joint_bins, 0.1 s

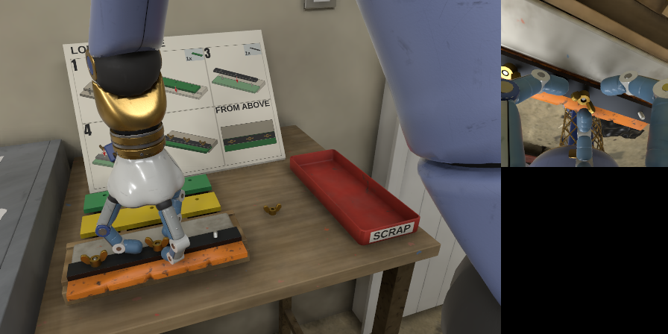R joints -18 25 -12 117 8 39 113, 459 56 51, 0 0 -100, -39 -92 0, 39, tips 0 -27 133, 24 14 133, -24 14 132. Torso joints 530. Base. Camera 57 170 381, 74 -49 -46, -57 -82 -2

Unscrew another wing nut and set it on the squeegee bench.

121 129 118 129 136 129 163 70 128 128 128 128 128 128 128 128 128 128 128 128 128
